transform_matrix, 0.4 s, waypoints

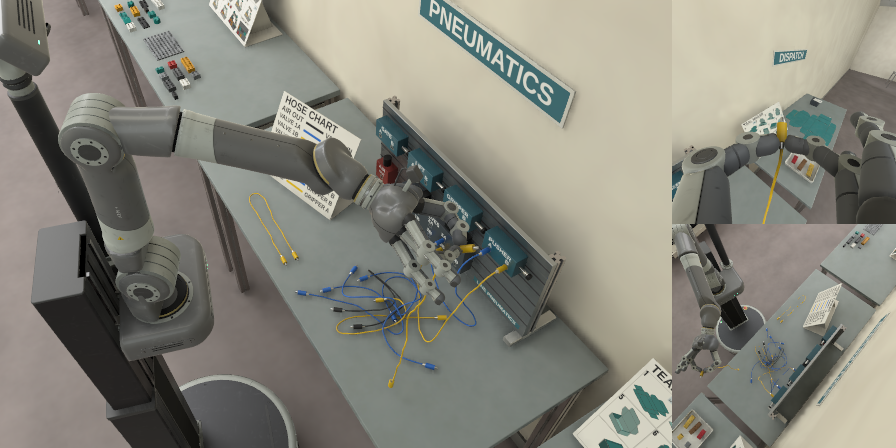R 644 -260 683, 70 -65 -30, -65 -75 10, 5, tips 0 -18 159, 30 95 176, 0 11 161, -30 95 176. Base. Camera 298 -835 1515, 14 63 -76, 97 -24 -2
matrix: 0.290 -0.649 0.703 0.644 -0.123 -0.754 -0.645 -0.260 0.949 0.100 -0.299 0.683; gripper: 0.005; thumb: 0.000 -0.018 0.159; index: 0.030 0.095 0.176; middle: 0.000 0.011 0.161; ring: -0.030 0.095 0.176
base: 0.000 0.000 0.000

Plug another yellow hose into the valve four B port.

matrix: 0.291 -0.624 0.725 0.653 -0.126 -0.776 -0.618 -0.286 0.948 0.089 -0.305 0.701; gripper: 0.000; thumb: 0.000 0.002 0.145; index: 0.030 0.092 0.177; middle: 0.000 -0.019 0.138; ring: -0.030 0.092 0.177
